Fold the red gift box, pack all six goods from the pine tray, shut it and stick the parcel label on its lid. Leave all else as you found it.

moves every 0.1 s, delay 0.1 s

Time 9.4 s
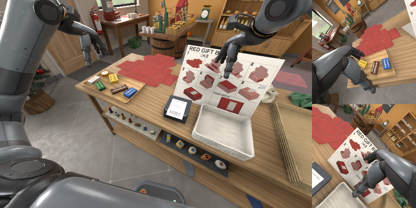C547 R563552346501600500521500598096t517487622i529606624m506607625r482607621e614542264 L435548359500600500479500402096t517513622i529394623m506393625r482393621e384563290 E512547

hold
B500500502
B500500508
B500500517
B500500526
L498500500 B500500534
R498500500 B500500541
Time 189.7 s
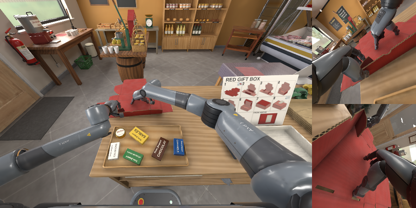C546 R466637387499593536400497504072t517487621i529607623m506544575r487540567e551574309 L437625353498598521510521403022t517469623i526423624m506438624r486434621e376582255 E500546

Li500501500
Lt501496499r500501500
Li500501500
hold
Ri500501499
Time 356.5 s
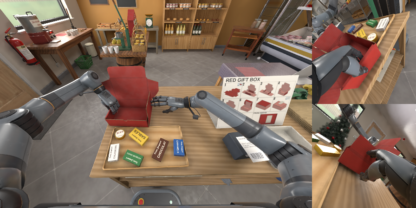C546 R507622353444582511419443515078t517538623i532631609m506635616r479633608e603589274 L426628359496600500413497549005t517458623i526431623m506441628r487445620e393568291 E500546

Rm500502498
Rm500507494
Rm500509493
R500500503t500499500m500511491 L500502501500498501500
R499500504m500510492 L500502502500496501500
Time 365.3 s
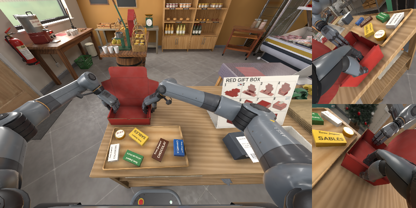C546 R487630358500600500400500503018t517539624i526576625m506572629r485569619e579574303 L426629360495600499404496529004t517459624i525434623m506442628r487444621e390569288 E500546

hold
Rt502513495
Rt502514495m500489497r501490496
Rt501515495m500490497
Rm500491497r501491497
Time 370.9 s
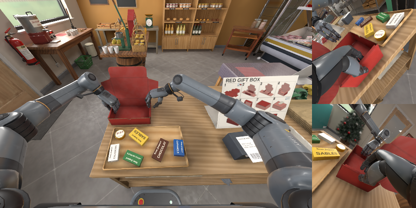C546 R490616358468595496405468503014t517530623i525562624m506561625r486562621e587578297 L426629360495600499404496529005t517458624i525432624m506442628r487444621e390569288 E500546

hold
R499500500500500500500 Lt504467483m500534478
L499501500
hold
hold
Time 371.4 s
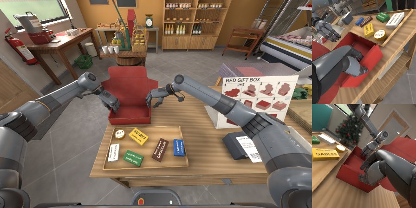C546 R490616358466594496406466503014t517530623i525562624m506561625r486562621e587579296 L426629360495600499404496529004t517458624i525434623m506442628r487444621e390569288 E500546

hold
R500504501 Li500502500
R501509501
R501512501
R501512501
R500511500
R501512500m500501501
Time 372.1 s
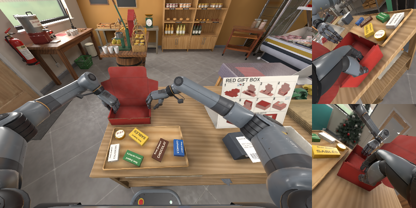C546 R490620359465594496406465503014t517530623i525562624m506561624r486562621e586581296 L426629360495600499404496529004t517458624i525434624m506442628r487444621e390569288 E500546

R501512500
R501512500m500501503
R501513500m500500503
Rm500498503
Rm500497502
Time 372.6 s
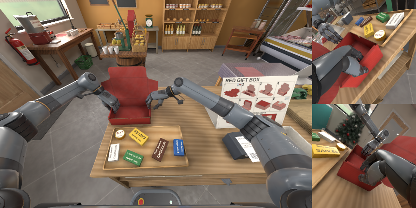C546 R490620359464593498407464502015t517530623i525562624m506562624r486562621e587582296 L426629360495600499404495529004t517459624i525434624m506442628r487444621e390569289 E500546

Rm500497502
Rm500498502
Rm500499503
Rm500501503
Rm500502503
Rm500504503 Lt503467483i500501500m500533478
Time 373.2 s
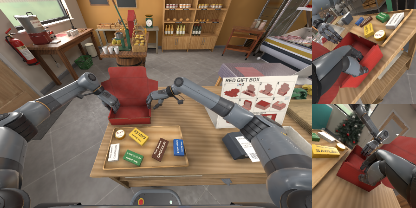C546 R490620359464593498407464502014t517530623i525562624m506560625r486562621e587582296 L426629360495600499404495529004t517459624i525434624m506442628r487444621e390569289 E500546

Rm500505503
Rm500506502
hold
hold
Rm500502503
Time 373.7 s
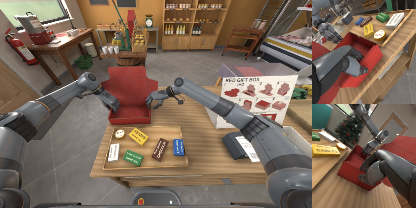C546 R490620359464593498407464502015t517530623i525562624m506563624r486562621e587582296 L426629360495600499404495529004t517458624i525433624m506442628r487444621e390569289 E500546

Rm500498503
Rm500495502
Rm500494501
Rm500494501
Rm500496502
Rm500498502 Lt501482493i500501500m500517492
Rm500501503 Lt501500500i500501500m500501500
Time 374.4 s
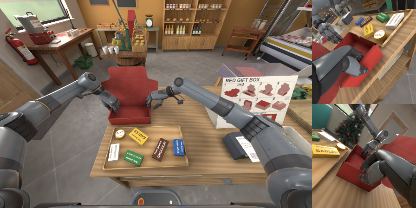C546 R490620359464593498407464502013t517530623i525562624m506559624r486562621e587582296 L426629360495600499404496529004t517458624i525433624m506442628r487444621e390569289 E500546

Rm500503503 Lt500501500i500499500m500499500r500499500
Rm500506503 Lt500501500i500498500m500499500r500498500
Rm500507502 Lt499501499i500497500m500499499r500497500
Rm500507502 Lt500502499i500497500m500498499r500496500
Lt499513499i501491500m500489499r499491500
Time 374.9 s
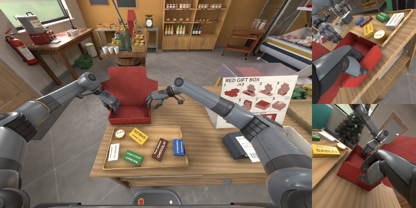C546 R490620359464593498407464502015t517530623i525562624m506563624r486562621e587582296 L426629360495600499404495528010t517461624i526431624m506439628r486442621e390569289 E500546

Lt499520499i501486501m500483498r499490500
Rm500500503 Lt500521500i502482501m500486497r499485500
Rm500496502 Lt500516500i502484500m500488497r499488501
Rm500493501 Li501491500m500494499r499488500
Rm500492501 Li500498500
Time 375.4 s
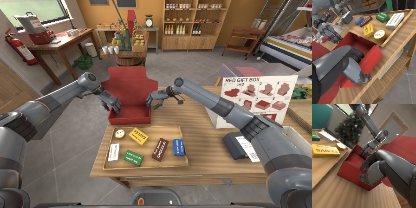C546 R490620359464593498407464502015t517531623i525562624m506562624r486562621e587582296 L426629360495600499404495528054t517485623i528409625m506420624r485424621e390569289 E500546

Rm500492501 Li500502500
Rm500494501 Li500504500
Rm500498502 Li500504500
Rm500504503 Li500504500
Rm500509504 Li500504500
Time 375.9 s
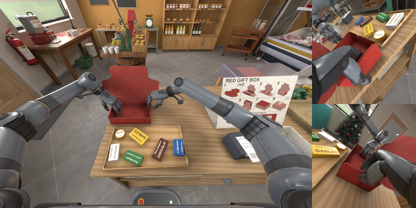C546 R490620359464593498407464502012t517530623i525562624m506557624r486562621e587582296 L426629360495600499404495528056t517488623i527412625m506419625r484419621e390569289 E500546

Rm500511503 Li500505500
Rm500511503 Li500505500
hold
Rm500506504 L499502502
Ri500499500m500501503 L498503503
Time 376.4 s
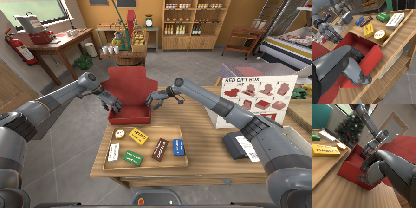C546 R490620359464593498407464502017t517531623i525563625m506565624r486562621e586582296 L426629360495600499404495528053t517488623i527419625m506419625r484419621e390569289 E500546

Ri500498500m500497502 L498503504
Ri500497500m500494501
Ri500499500m500491501
Rm500491501
Ri500501500
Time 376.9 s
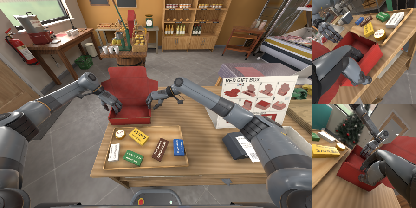C546 R490620359464593498407464502013t517530623i525560625m506559624r486562621e587582296 L426629361495600499404495528052t517488623i527419625m506419625r484419621e391569289 E500546

R502512500i500501500m500497501 L500500502
R503508500m500502502e498497500 L500495502e499494499
R503500500m500507503e499489500 L501487502e500487500
R502490500m500510502e499482500 L501481501e500481500
R501479500m500509500e499478501 L501476500e500478500
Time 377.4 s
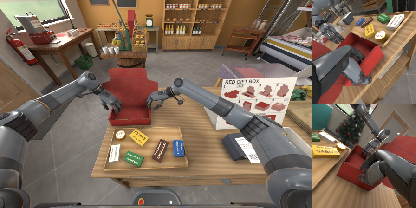C546 R491622358466594496406466503015t517530623i525561625m506563627r486562621e587582295 L426629360495600499404495528052t517488623i527419625m506419625r484419621e390568288 E500546

R499473499m500501498e499477501 L500474499e499476500
R499475499m500496498e500478501 L499476499e499478500
R500480500m500495499e500480500 L500480500e500481500
R500482500e500480500 L500482501e500481500
R500482500e500481500 L500482500e500481500
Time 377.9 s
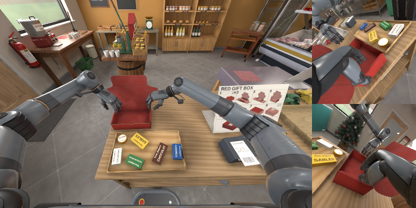C546 R491621359466594496406466503015t517530623i525561625m506563625r486562621e587582295 L426627360495600499404495528052t517488623i527419625m506419625r484419621e390569288 E500546

R500482500m500499500e499482500 L500482500e500482500
R500481500e500481500 L500481499e500481500
R500481500e500481500 L500481500e500481500
R500482500e500482500 L500482500e500482500
R500484500e500483499 L500483500e500483500
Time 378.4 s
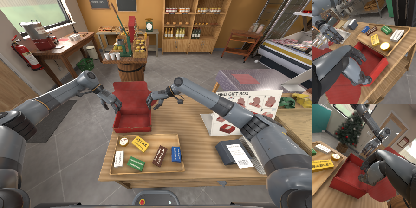C546 R491621359466594496406466503014t517530623i525561625m506562625r486562621e587582295 L426627360495600499404495528052t517488623i527419625m506419625r484419621e390569288 E500546

R500483499e500482499 L500483500e500482500
R500485499e499482499 L500486500e501482500
R500491500e499487499 L500491499e501487500
hold
R500500500
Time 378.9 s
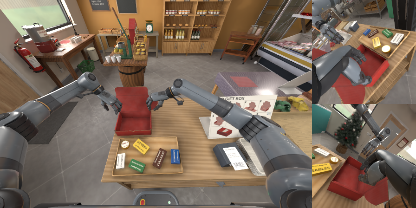C546 R491623359466594496406466503014t517530623i525561625m506562625r486562621e586582295 L426629360495600499404495528052t517488623i527419625m506419625r484419621e391569288 E500546

hold
hold
hold
hold
Lt500504501i501494501m500497500r500503499
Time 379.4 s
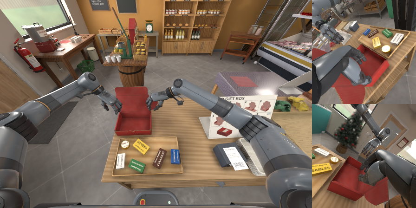C546 R491623358466594496406466503014t517530623i525561625m506562625r486562621e586582295 L426629360495600499404495528052t517488623i527419625m506419625r484419621e390569288 E500546

Lt500513501i501488501m500490501r501518492
Lt500520500i502480500m500481501r503538471
Lt500520498i502482498m500479500r502536454
Li501488497m500485498r501520461
Lr500505478
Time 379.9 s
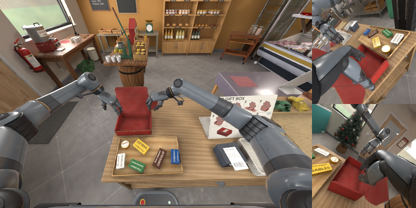C546 R491623358466594496406466503014t517530623i525561625m506562625r486562621e586582295 L426629360495600499404495528095t517509623i529397624m506398626r487459583e390569288 E500546

Lm500497499r500501493
Li500499500r500500495
Lr500499496
Ri500502501
Rt499493502i501511502m500505501r500497499
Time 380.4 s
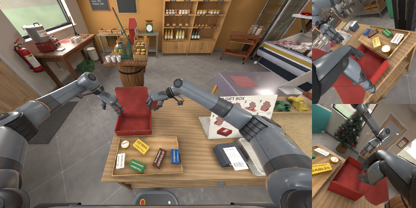C546 R491623358466594496406466503015t517530623i525562625m506562625r486562621e586582295 L426629360495600499404495528096t516513622i529394623m506393624r487460567e390569288 E500546

Rt499478503i502526503m500519503r501485488
Rt500465501i503535500m500530503r501476468
Rt500465497i503532497m500538499r501482455
Rt500476496i502520496m500528497r500496463
Rr499502479
